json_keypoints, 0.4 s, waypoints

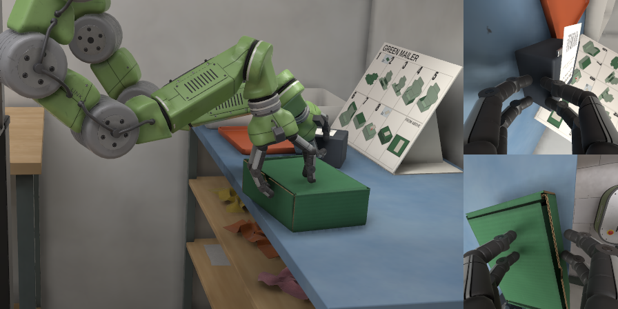R 490 -58 79, 34 2 -94, -94 -4 -34, 69, tips 19 -43 147, 18 42 147, -18 40 147, -18 -43 147. L 633 276 69, 51 61 -61, 30 54 79, 10, tips 18 6 141, 18 -20 146, -18 -20 147, -18 14 145. Base. Camera 164 -1469 531, 14 95 -27, 99 -14 5
{"right": {"points": [449.2, -60.0, 191.3, 532.1, -55.9, 93.9, 448.5, -59.5, 63.3], "thumb": [18.6, -42.8, 146.5], "index": [18.4, 42.3, 146.6], "middle": [-18.4, 40.2, 147.0], "ring": [-18.4, -42.6, 146.6]}, "left": {"points": [572.6, 202.9, 142.2, 637.9, 284.6, 81.4, 628.8, 268.3, 57.4], "thumb": [18.2, 6.1, 141.0], "index": [18.4, -20.3, 146.4], "middle": [-18.4, -19.8, 146.7], "ring": [-18.4, 14.4, 144.5]}, "base": [0.0, 0.0, 0.000]}

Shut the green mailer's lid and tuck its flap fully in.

{"right": {"points": [449.0, -57.0, 191.3, 532.0, -53.1, 93.9, 448.5, -56.8, 63.3], "thumb": [18.7, -42.9, 146.5], "index": [18.4, 42.0, 146.6], "middle": [-18.4, 42.1, 147.2], "ring": [-18.4, -42.3, 146.8]}, "left": {"points": [537.6, 249.7, 148.7, 628.5, 327.6, 174.1, 616.1, 341.8, 130.4], "thumb": [18.5, 21.2, 147.2], "index": [18.4, -19.6, 146.3], "middle": [-18.4, -20.0, 146.2], "ring": [-18.4, 20.6, 146.9]}, "base": [-0.2, 0.0, 0.002]}
